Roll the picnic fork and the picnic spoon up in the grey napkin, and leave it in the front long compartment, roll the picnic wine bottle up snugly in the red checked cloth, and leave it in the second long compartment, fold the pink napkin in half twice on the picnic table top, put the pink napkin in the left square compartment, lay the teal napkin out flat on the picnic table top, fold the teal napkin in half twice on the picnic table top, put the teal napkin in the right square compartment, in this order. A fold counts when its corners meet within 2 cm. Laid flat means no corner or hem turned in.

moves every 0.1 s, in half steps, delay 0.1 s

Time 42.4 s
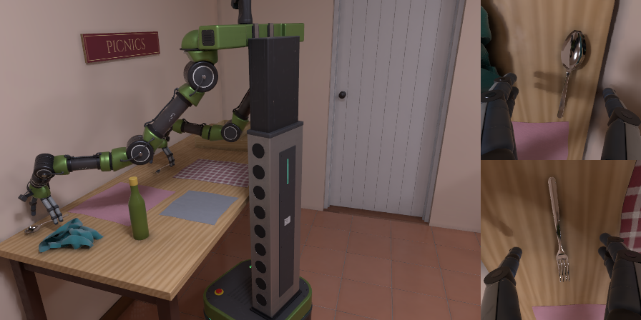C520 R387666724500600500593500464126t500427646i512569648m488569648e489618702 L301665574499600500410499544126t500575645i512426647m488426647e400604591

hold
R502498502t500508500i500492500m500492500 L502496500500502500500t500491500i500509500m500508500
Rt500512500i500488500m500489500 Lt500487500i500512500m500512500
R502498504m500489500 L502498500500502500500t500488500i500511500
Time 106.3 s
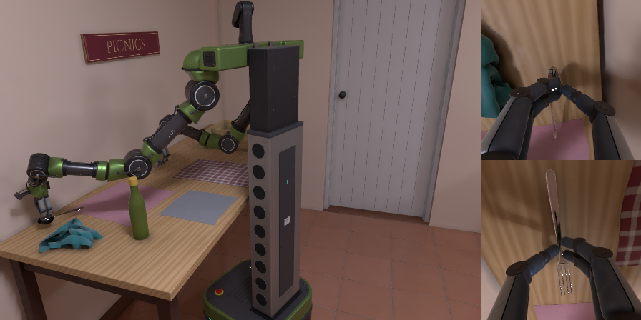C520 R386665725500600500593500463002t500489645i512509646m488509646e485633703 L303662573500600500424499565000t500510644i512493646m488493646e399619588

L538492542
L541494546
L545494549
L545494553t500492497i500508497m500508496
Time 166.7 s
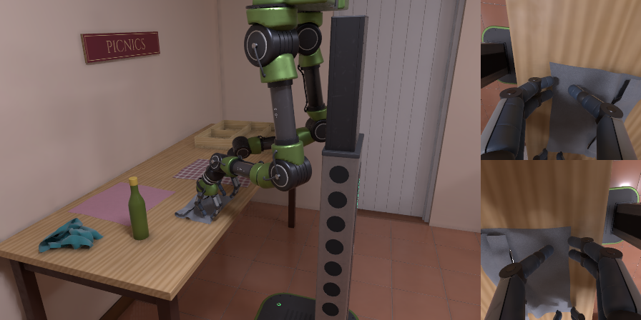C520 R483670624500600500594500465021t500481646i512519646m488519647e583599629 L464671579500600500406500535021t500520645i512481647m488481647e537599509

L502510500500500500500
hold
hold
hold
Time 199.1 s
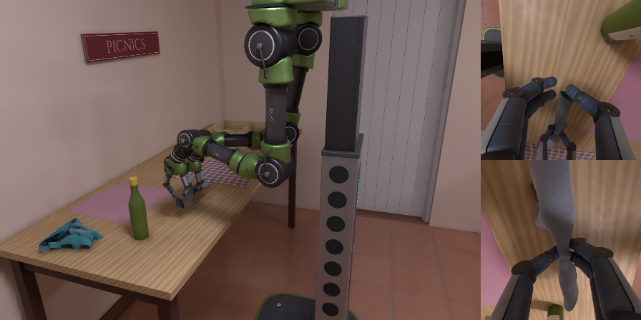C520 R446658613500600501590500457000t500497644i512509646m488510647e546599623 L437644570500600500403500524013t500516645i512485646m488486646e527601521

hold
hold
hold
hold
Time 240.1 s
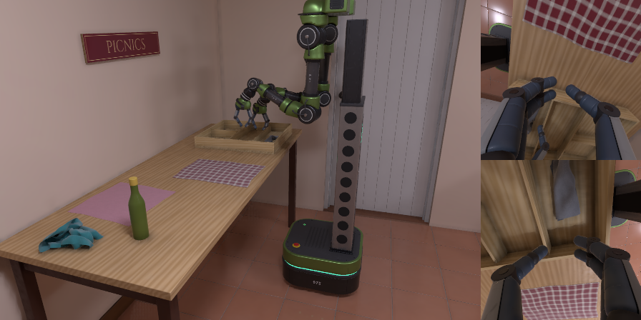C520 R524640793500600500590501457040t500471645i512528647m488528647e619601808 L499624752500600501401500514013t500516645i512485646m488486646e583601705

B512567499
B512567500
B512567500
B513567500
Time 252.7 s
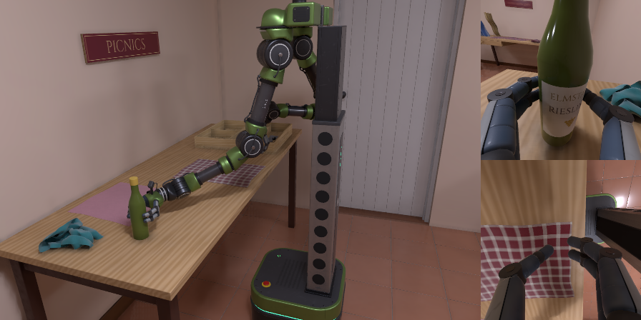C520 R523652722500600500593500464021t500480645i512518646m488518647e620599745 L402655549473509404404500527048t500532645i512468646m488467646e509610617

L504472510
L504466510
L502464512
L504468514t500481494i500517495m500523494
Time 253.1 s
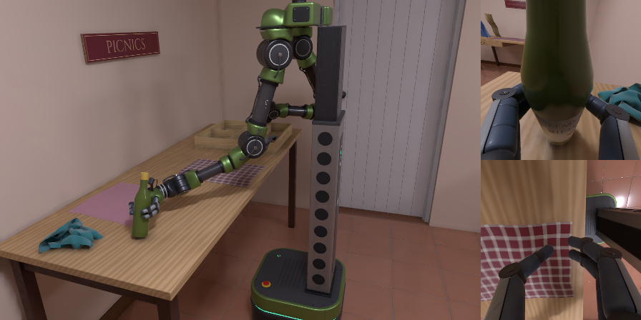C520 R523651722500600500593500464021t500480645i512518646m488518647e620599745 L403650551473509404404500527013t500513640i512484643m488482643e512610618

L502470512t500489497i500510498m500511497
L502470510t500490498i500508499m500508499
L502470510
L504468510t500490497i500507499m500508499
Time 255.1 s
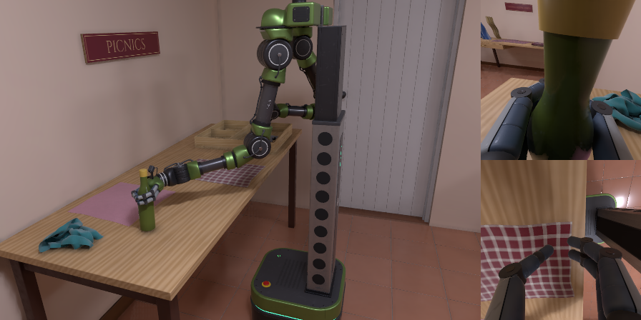C520 R523652722500600500593500464021t500480645i512518646m488518647e620599745 L403641554473510404404500527000t500501640i512497643m488496643e517612620

L502500500
L502502500
L504502500
L504504502
L504506502
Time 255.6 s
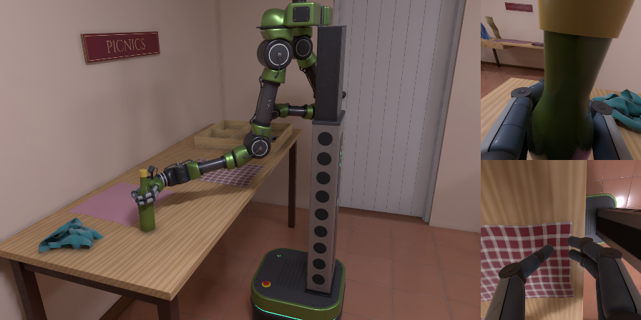C520 R523652722500600500593500464021t500480645i512518646m488518647e620599745 L403641554473510404404500527000t500501640i512497643m488496643e516612620

L502496500m500513494
hold
hold
hold
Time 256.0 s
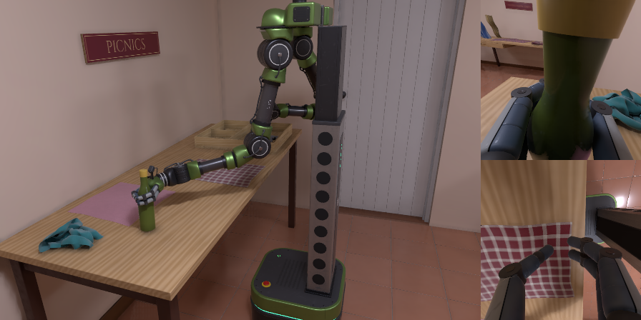C520 R523652722500600500593500464021t500480645i512518646m488518647e620599745 L403641554473510404404500527000t500501640i512497643m488496643e516612620

hold
hold
L502498500
L502498496
L502500494
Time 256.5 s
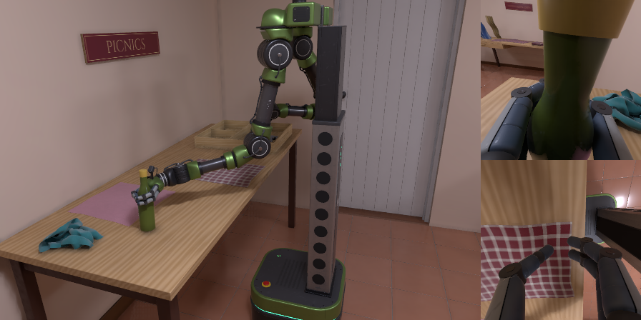C520 R523652722500600500593500464021t500480645i512518646m488518647e620599745 L403641554473510404404500527000t500501640i512497643m488496643e516612620

L502500492
L500502492
L500502492
L500502492
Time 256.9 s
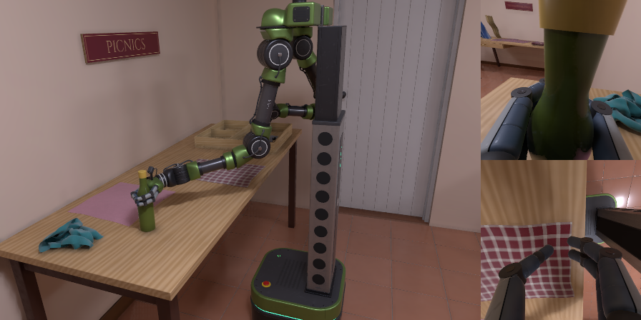C520 R523652722500600500593500464021t500480645i512518646m488518647e620599745 L403641552473510404404500527000t500501640i512497643m488496643e515611620

L500502494
L500502496
L502502498
hold
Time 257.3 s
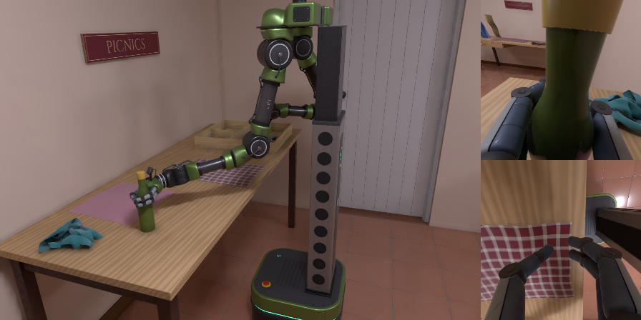C520 R523652722500600500593500464021t500480645i512518646m488518647e620599745 L402642551473511404404500527000t500501640i512497643m488496643e515611619

hold
L502496500502500500500
hold
hold
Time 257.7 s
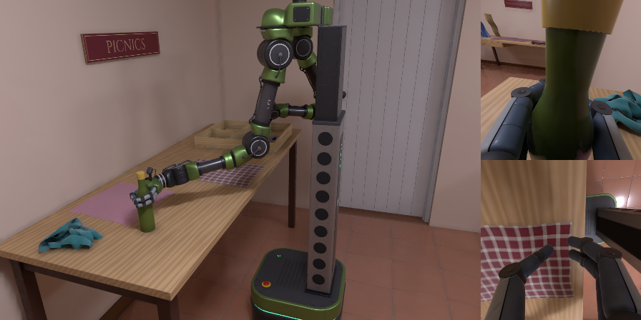C520 R523652722500600500593500464021t500480645i512518646m488518647e620599745 L402642551473512404404500527000t500501640i512497643m488496643e515611619

hold
L502496500502500500500t500488494
hold
hold
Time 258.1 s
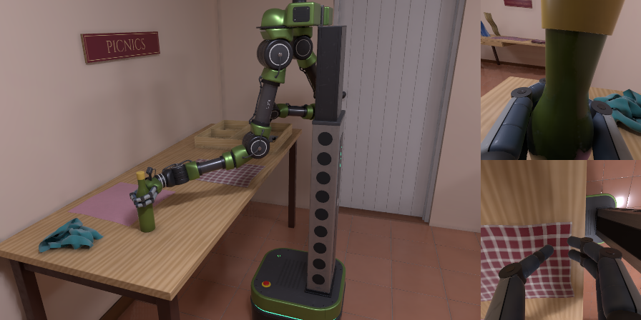C520 R523652722500600500593500464021t500480645i512518646m488518647e620599745 L402642551473513405404500527000t500501640i512497643m488496643e515611619

Lt500487493
L502496500502500500500
hold
hold
hold
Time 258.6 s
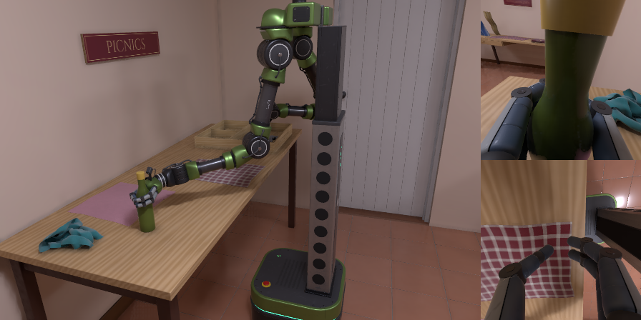C520 R523652722500600500593500464021t500480645i512518646m488518647e620599745 L402642551473513405404500527000t500501640i512497643m488496643e515611619

hold
L502498500500500500500t500493497i500506497m500507497
Lt500499500i500501500m500501500
Lt500501500i500499500m500499500
L504498500500500500500t500502500i500498500m500498500
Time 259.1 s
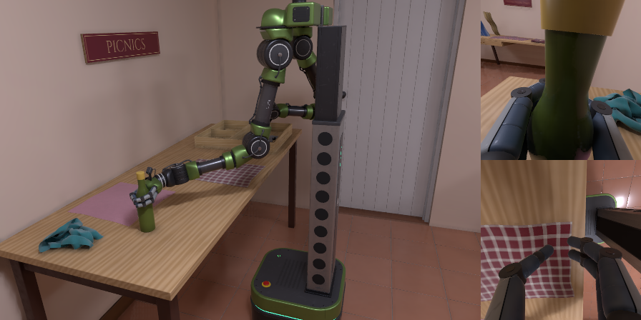C520 R523652722500600500593500464021t500480645i512518646m488518647e620599745 L402642551473513405404500527000t500503641i512496644m488494644e515611619

Lt500503500i500497500m500497500
Lt500509501i500491500m500492500
L502500500t500523504i500484502m500480502
Lt500535503i500476502m500472502
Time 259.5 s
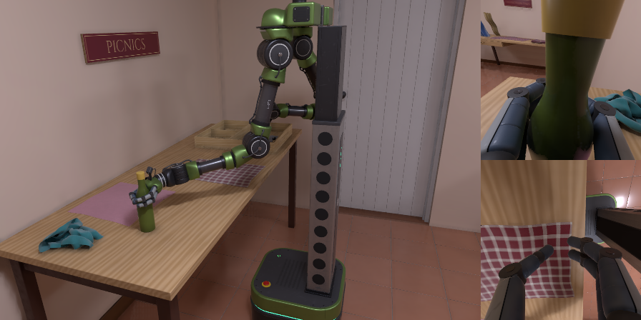C520 R523652722500600500593500464021t500480645i512518646m488518647e620599745 L402642551473513405404500527008t500512642i512488644m488486644e515611619

Lt500533503i500473503m500471503
Lt500530501i500469502m500470501
Lt500524500i500470500m500475500
Lt500516500
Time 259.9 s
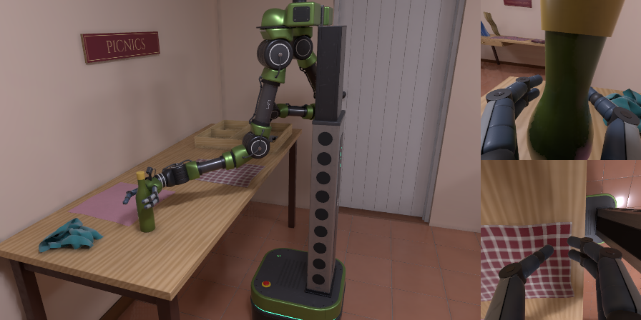C520 R523652722500600500593500464021t500480645i512518646m488518647e620599745 L402642551473513405404501527080t500550646i512455648m488451647e515611619

hold
hold
Li500498500
hold
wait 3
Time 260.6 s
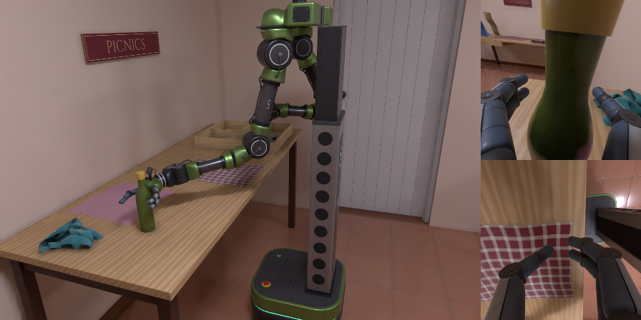C520 R523652722500600500593500464021t500480645i512518646m488518647e620599745 L402642551473513405404501527099t500558645i512442647m488443646e515611619

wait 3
L504500506496500502500
L506504512494500502500
L508506522494500502500
L510506530
L510506532
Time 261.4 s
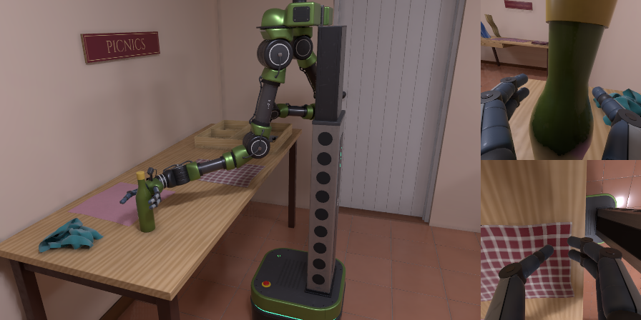C520 R523652722500600500593500464021t500480645i512518646m488518647e620599745 L403643553473510404404500527099t500558645i512442647m488443646e516612620

L510508532
L510510530498500500500
L508514530
L508516526498500502500
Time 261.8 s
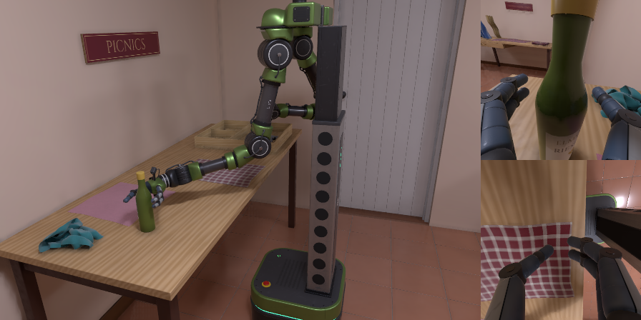C520 R523652722500600500593500464021t500480645i512518646m488518647e620599745 L404644559473509404404500527099t500558645i512442647m488443646e517612621

L506520524496500502500
L506524522
L506526520
L506530518498500502500
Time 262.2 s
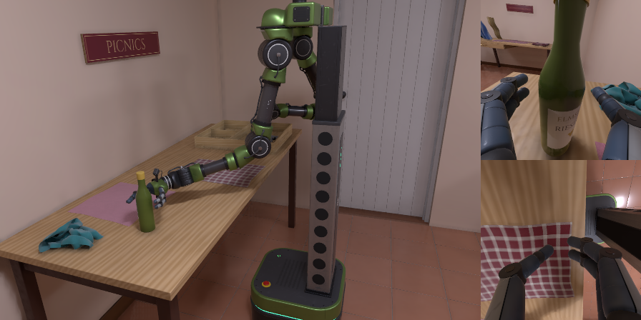C520 R523652722500600500593500464021t500480645i512518646m488518647e620599745 L405648563473507404404500527099t500558645i512442647m488443646e517612622

L506532516
L506530512498500502500
L506522508
L504514504498500500500
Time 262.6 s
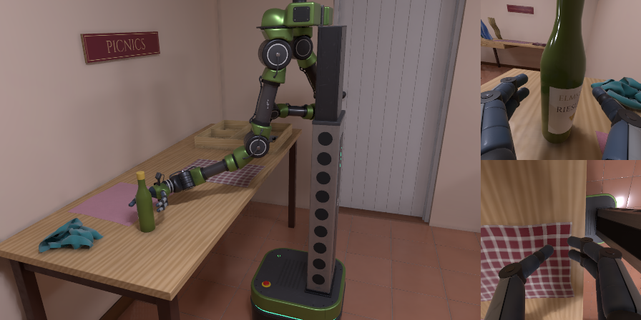C520 R523652722500600500593500464021t500480645i512518646m488518647e620599745 L406653565473506404404500527099t500558645i512442647m488443646e515611622

hold
hold
hold
hold
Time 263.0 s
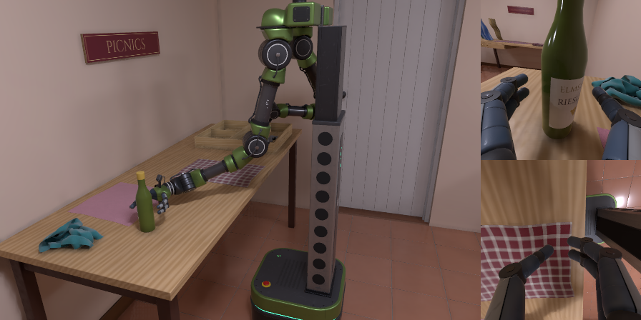C520 R523652722500600500593500464021t500480645i512518646m488518647e620599745 L406655566473505404404500527099t500558645i512443647m488443646e514611622

Lt500495500i500505500m500506500
hold
Lt500495500i500505500
Lt500495500i500505500m500506500
Lt500495500i500505500m500506500
Lt500495500i500505500m500506500
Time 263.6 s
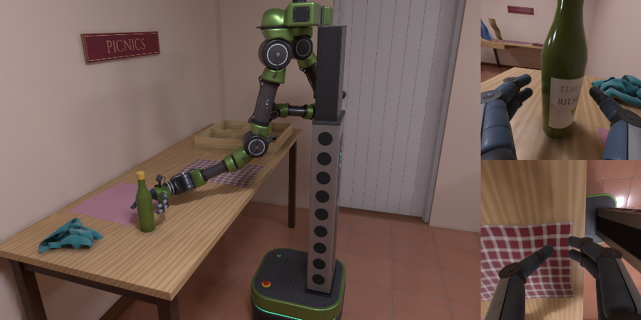C520 R523652722500600500593500464021t500480645i512518646m488518647e620599745 L406655566473505404404500527086t500552645i512449647m488450646e514611622

Lt500495500i500505500m500506500
Lt500495500i500505500m500506500
Lt500495500i500505500m500505500
Lt500495500i500505500m500505500
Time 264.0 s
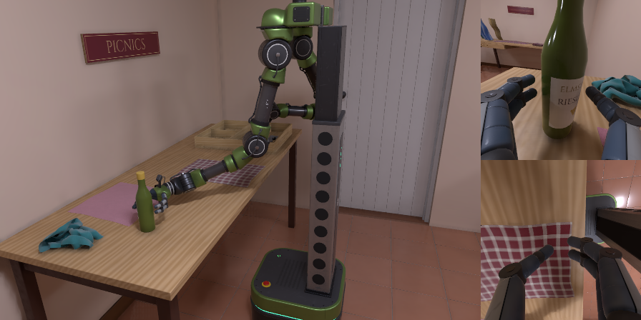C520 R523652722500600500593500464021t500480645i512518646m488518647e620599745 L406655566473505404404500527073t500546645i512454647m488457646e514611622

Lt500495500i500505500m500505500
Lt500495500i500505500m500505500
Lt500495500i500505500m500505500
Lt500495500i500505500m500505500
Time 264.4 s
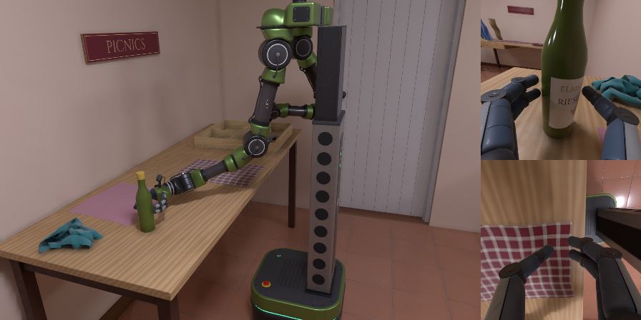C520 R523652722500600500593500464021t500480645i512518646m488518647e620599745 L406655566473505404404500527062t500541645i512460647m488462646e514611622

Lt500495500i500505500m500505500
Lt500495500i500505500m500500501
Lt500501500i500505500m500499500
Lt500495499i500504499m500504499
Lt500485497i500511498m500513498
Lt500474493i500518496m500520496
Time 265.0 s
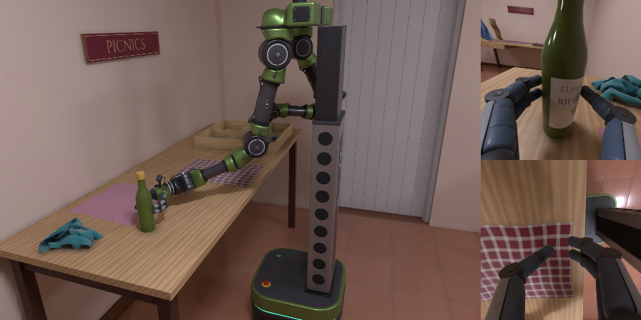C520 R523652722500600500593500464021t500480645i512518646m488518647e620599745 L406655566473505404404500527054t500536645i512465646m488465646e514611622

Lt500473492i500520495m500521495
Lt500473492i500521495m500522495
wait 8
L502496500
L502492502
L502488502
L502484504
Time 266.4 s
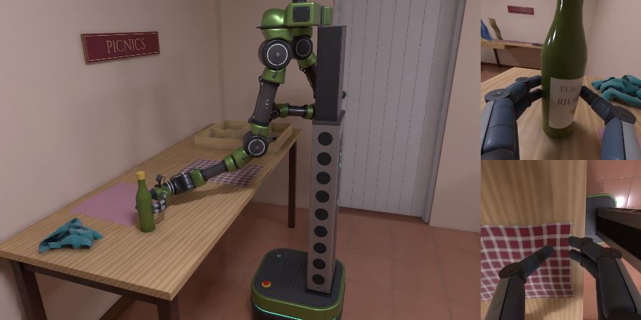C520 R523652722500600500593500464021t500480645i512518646m488518647e620599745 L406654566473506404404500527052t500535645i512465646m488465646e515611622

L502480504
L502476506
L502478506
L502476506
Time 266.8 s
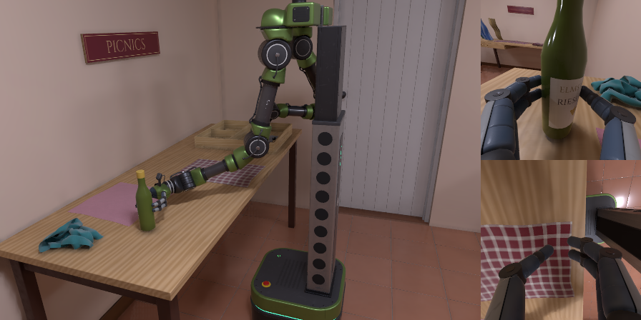C520 R523652722500600500593500464021t500480645i512518646m488518647e620599745 L406652566473506404404500527052t500535645i512465646m488465646e516612622

L504478504
L504478504
L504480506
L502480506
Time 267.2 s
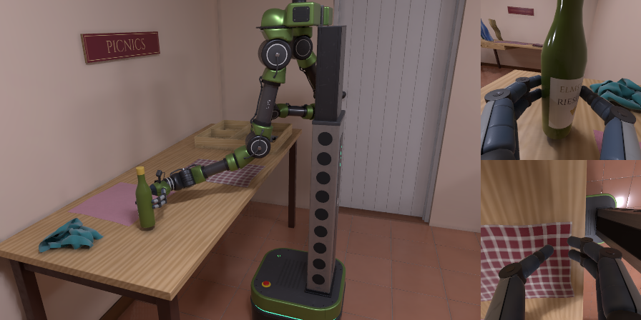C520 R523652722500600500593500464021t500480645i512518646m488518647e620599745 L406649567473506404404500527052t500535645i512465646m488465646e518612623

L502482504
L502484504
hold
hold
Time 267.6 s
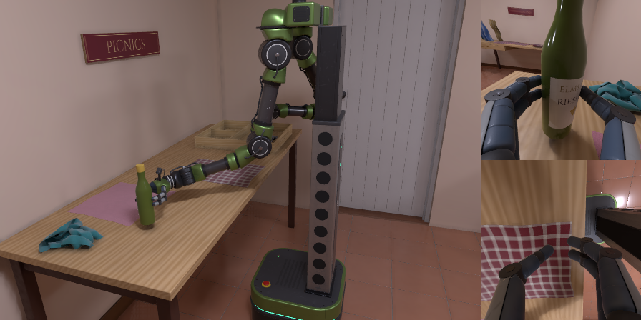C520 R523652722500600500593500464021t500480645i512518646m488518647e620599745 L406647568473506404404500527052t500535645i512465646m488465646e519612623

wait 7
L504494502
hold
hold
hold
L504494506500500502500
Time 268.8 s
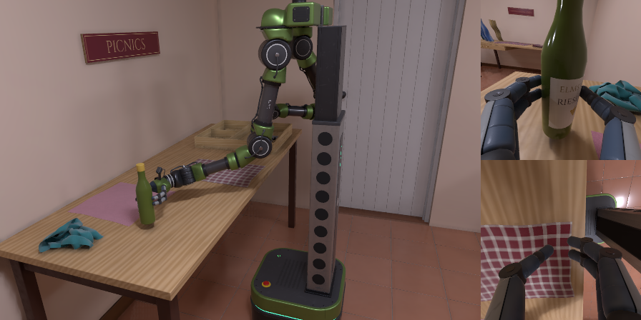C520 R523652722500600500593500464021t500480645i512518646m488518647e620599745 L407647568473506404404500527052t500535645i512465646m488465646e519612623

L506492512502500504500
L506488518506500506500
L508486524508500508500
L510486528508500508500
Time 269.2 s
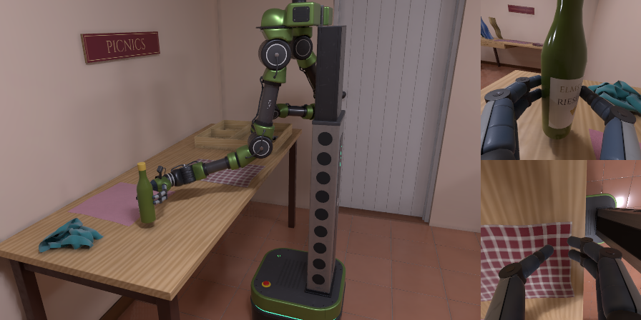C520 R523652722500600500593500464021t500480645i512518646m488518647e620599745 L407646570473508404404497527052t500535645i512465646m488465646e520612623

L512486534510498510500
L510484538512498512500
L511482544514500512500
L515482550516500512500
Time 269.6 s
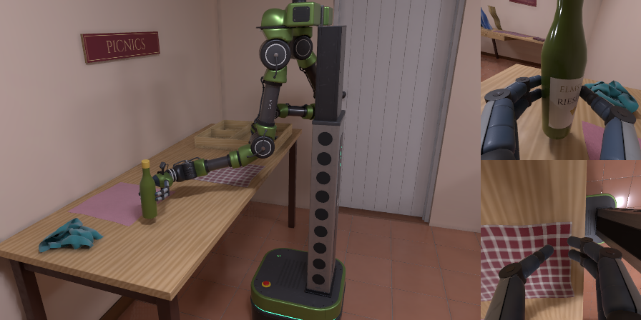C520 R523652722500600500593500464021t500480645i512518646m488518647e620599745 L409644576473513405404489526052t500535645i512465646m488465646e523613624

L517482556518502514500
L519482560522502514500
L519482564524502514500
L519484568526502512500
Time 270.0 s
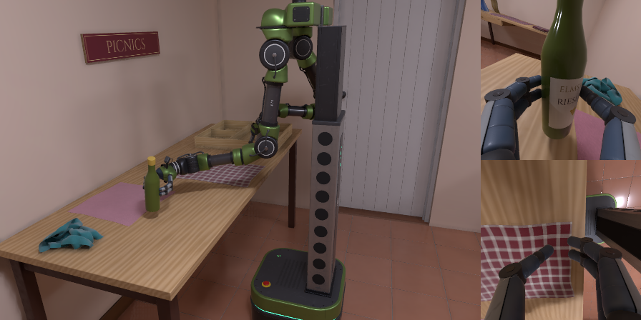C520 R523652722500600500593500464021t500480645i512518646m488518647e620599745 L411643586470522407405479525052t500534645i512465646m488465646e528613625

L519484570526502512500
L521486574528504510500
L519486576528504508500
L519488578528506506500
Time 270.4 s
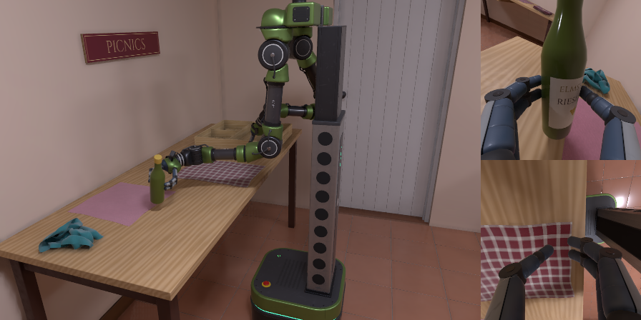C520 R523652722500600500593500464021t500480645i512518646m488518647e620599745 L414641598467535413407470523052t500534645i512465646m488465646e532614625

L521490578528506506500
L521492578528506504500t500475493i500522495m500523494
L521496578528506502500
L521498580528506498500
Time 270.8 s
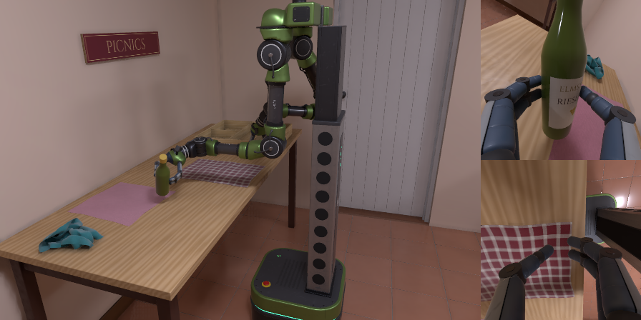C520 R523652722500600500593500464021t500480645i512518646m488518647e620599745 L417641611463549421409464520052t500534645i512465646m488465646e535614624

L523500582526508496500
L523500582526508496500
L525502582524508494500
L525504580524510494500
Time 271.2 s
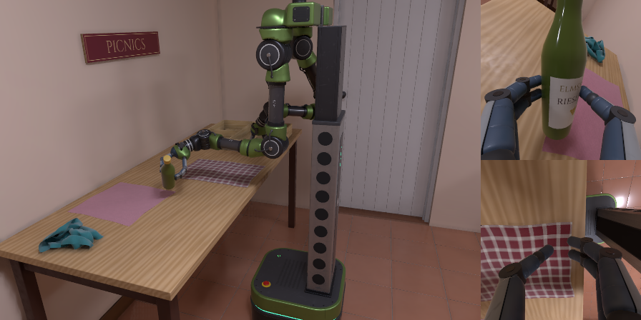C520 R523652722500600500593500464021t500480645i512518646m488518647e620599745 L420642625461561431409464519052t500534645i512465646m488465646e536614624

L529506580524510492500
L531508580524510490500
L533510580522508488500
L535510580522510488500
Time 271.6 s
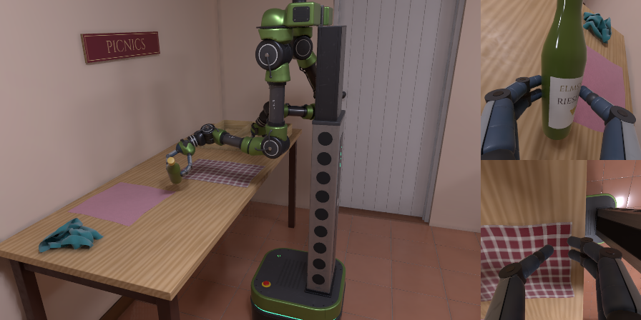C520 R523652722500600500593500464021t500480645i512518646m488518647e620599745 L425644639462572442408466519052t500534645i512465646m488465646e536614624

L535510580522510488500
L537510578520510488500
L537510578520508488500
L539508578520508488500
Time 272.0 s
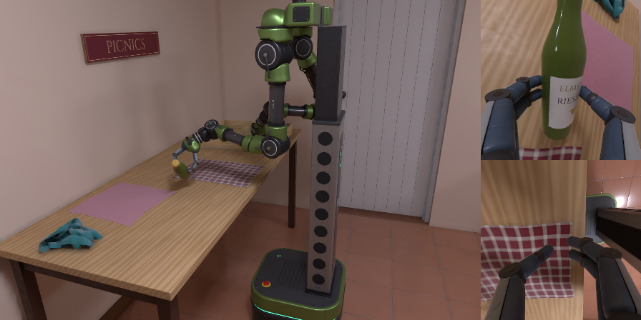C520 R523652722500600500593500464021t500480645i512518646m488518647e620599745 L430647652464580453407471521052t500534645i512465646m488465646e536614624

L541510578522508488500
L541510578522510486500
L543510580520510486500
L545508579520508486500
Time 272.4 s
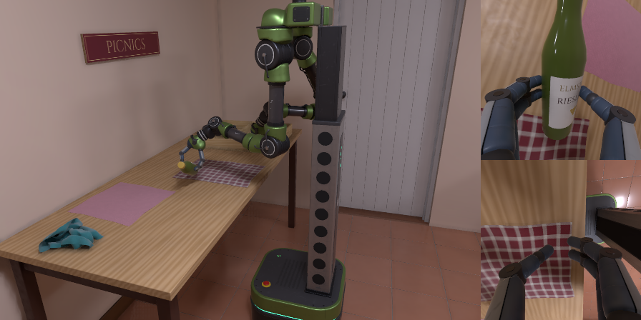C520 R523652722500600500593500464021t500480645i512518646m488518647e620599745 L437650665469588465406475522052t500534645i512465646m488466646e535614624

L547510577520508486500
L551510575520508486500
L555510573518510486500
L557510573518510484500
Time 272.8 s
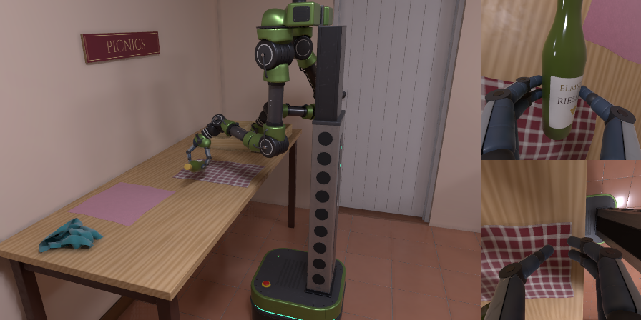C520 R523652722500600500593500464021t500480645i512518646m488518647e620599745 L445652679474594476405480524052t500534645i512466646m488466646e534614625

L559508573518508484500
L559508573518508484500
L559508571518508484500
L559508569518508484500
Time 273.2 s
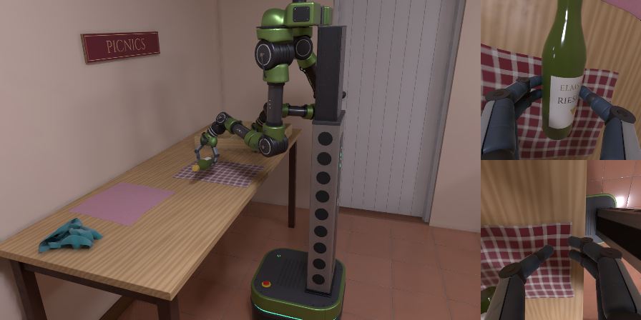C520 R523652722500600500593500464021t500480645i512518646m488518647e620599745 L455655691482597486405487528051t500534645i512466646m488466646e534614626

L559506565516508484500
L557506559514508486500
L555506555512508486500
L553506549512508486500
